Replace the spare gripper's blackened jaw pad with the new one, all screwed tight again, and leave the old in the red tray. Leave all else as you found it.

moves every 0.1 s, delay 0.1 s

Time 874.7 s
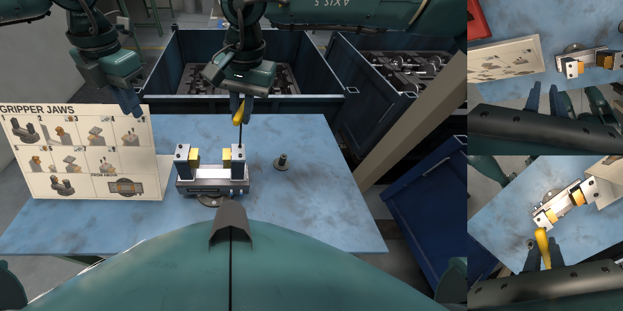C551 R501570335499600500407499537016e572513310 L442566336500600500591500459018e384516288 E499551

hold
R501500500500516499500e498493498
R501500500500531499500
R501500500500537499500
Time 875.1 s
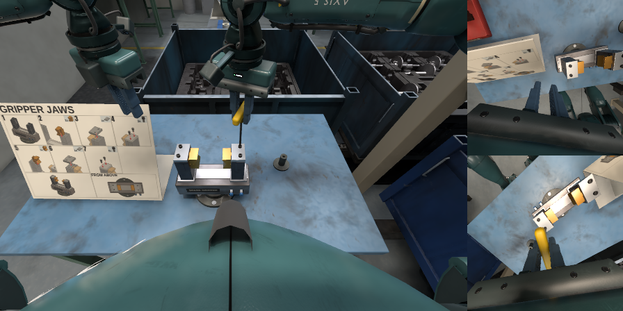C551 R501570335500600500411500545016e572512309 L442566336500600500591500459018e384516288 E499551

R502500500500538499500
R502500500500537500500
R502500500500534500500
R502500500500524499500
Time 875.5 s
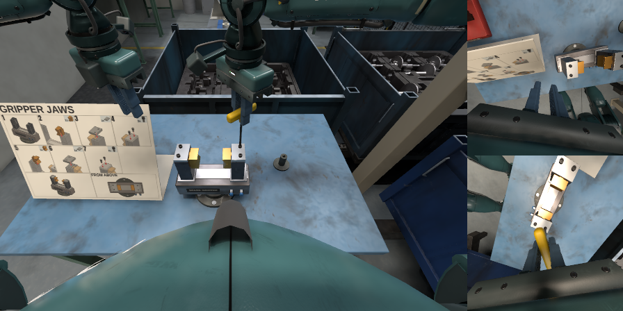C551 R501570335500600500444500583017e572509308 L442566336500600500591500459018e384516288 E499551

R502501500500513499500
hold
hold
R502500500499487499500
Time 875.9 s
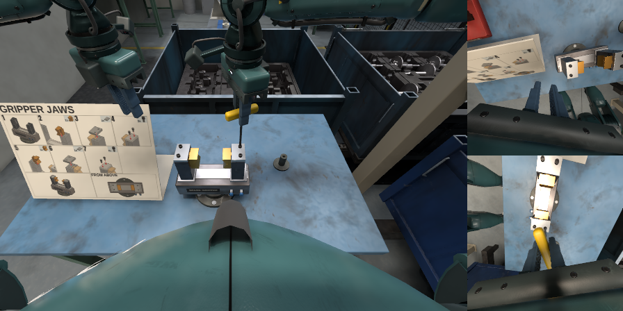C551 R501570335500600500462499592017e572508308 L442566336500600500591500459018e384516288 E499551

R502499500499473499500
R501497500500477500500
R500494500
R499492500
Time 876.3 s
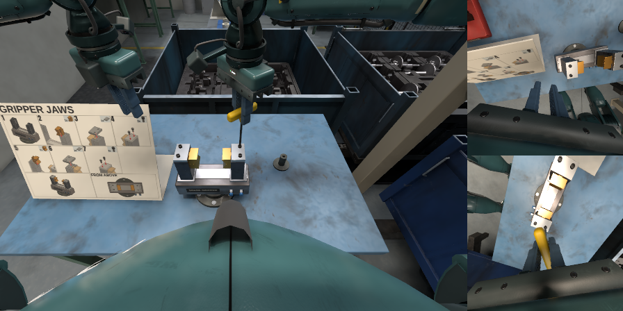C551 R502570335500600500440500580017e572509308 L442566336500600500591500459018e384516287 E499551

R499492500500497500500
R499491500500482500500
R500491501500466500500
R500494499500454500500
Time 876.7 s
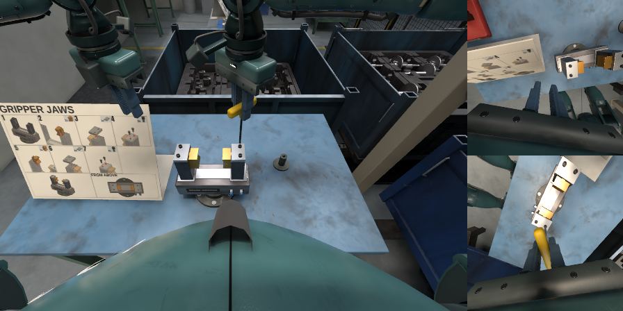C551 R502566335500600500430500572016e572508308 L442566336500600500591500459018e384516288 E499551

R500498497500447500500
R500500496500445500500
R501500496500444500500e502506501
R500500496500444500500
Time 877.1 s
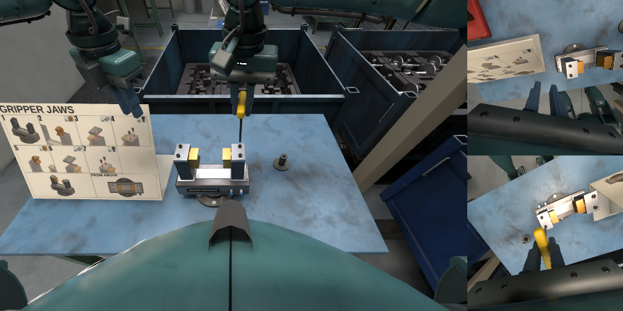C551 R502565334500600500400500506016e572512309 L442566336500600500591500459018e384516288 E499551

R500498496500444500500
R500499496500444500500
R499500496500444500500
R499499496499444500500
